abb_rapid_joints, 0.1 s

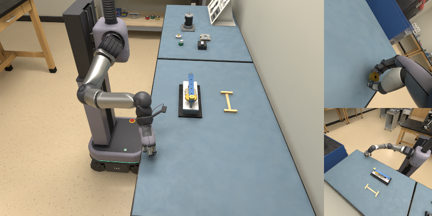R joints 142 113 58 91 42 85 -128, 325 -633 22, 0 0 -100, 27 -96 0, 18, tips 12 23 104, 20 53 106, 5 54 105, -8 34 52. Torso joints 675. Base. Camera 412 -1222 770, -6 75 -66, 100 8 0
MoveAbsJ [141.9,112.7,58.2,91.5,41.9,85.3,-127.8], vmax, fine, tool0;
g_MoveTo 18.5;
Set_thumb [12.4,22.6,104.4];
Set_index [20.3,53.2,105.6];
Set_middle [5.1,54.1,105.3];
Set_ring [-8.4,34.3,51.6];
Set_torso [674.7];
Set_base [0.0,0.0,0.0];

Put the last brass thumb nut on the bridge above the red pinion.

MoveAbsJ [142.4,111.8,60.2,96.0,43.4,89.7,-128.2], vmax, fine, tool0;
g_MoveTo 3.4;
Set_thumb [13.5,32.0,102.3];
Set_index [19.2,46.7,103.7];
Set_middle [5.2,50.6,104.2];
Set_ring [-8.4,34.3,50.7];
Set_base [0.1,0.1,0.0];
